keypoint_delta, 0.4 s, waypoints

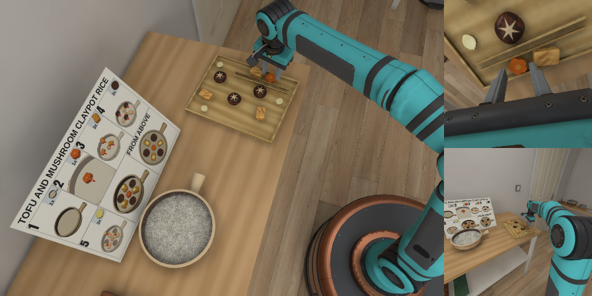R 89 855 631, 0 100 0, -81 0 58, 39. Camera 898, -7 91 40, 100 8 0

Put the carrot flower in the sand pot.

R500522499501500502501500502
